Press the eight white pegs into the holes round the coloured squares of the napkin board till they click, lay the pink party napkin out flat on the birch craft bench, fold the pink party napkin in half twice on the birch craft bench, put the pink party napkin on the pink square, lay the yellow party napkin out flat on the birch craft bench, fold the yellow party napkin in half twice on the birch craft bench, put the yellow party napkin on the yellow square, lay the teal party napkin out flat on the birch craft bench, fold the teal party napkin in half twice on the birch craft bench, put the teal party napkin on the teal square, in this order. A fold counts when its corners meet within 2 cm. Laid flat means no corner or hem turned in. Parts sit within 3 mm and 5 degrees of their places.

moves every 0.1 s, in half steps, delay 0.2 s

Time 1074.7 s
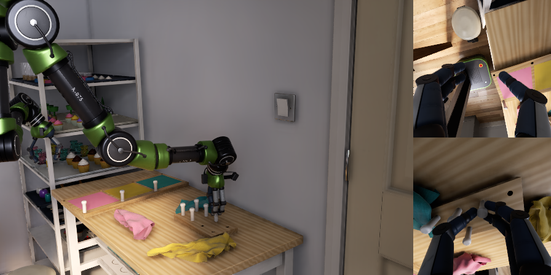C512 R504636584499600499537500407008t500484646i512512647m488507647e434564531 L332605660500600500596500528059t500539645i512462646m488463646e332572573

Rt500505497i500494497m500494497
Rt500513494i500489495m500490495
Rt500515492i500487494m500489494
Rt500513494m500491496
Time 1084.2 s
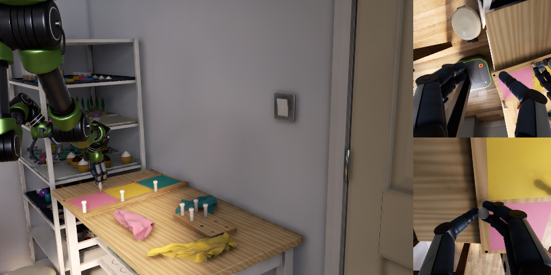C512 R382634669507599507570500428003t500487645i512510647m488504646e392557569 L332605660500600500596500528059t500539645i512462646m488463646e332572573

R499506496
R498506498
R498506498
R500506498
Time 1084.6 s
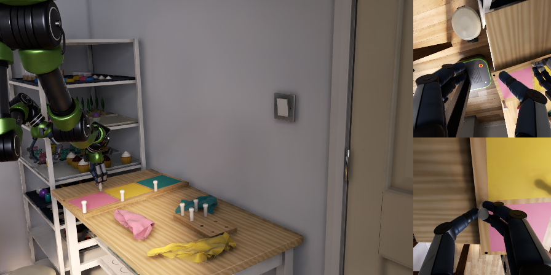C512 R382635669507599507570500428003t500487645i512509647m488504646e392556569 L332605660500600500596500528059t500539645i512462646m488463646e332572573

R499506496
R499508496
R498508498
R498508498
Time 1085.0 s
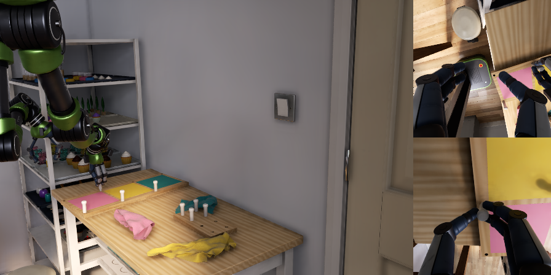C512 R382636669507599507570500428003t500487645i512509647m488504646e392556569 L332605660500600500596500528059t500539645i512462646m488463646e332572573

R500506498
R500506498i500499500
hold
hold
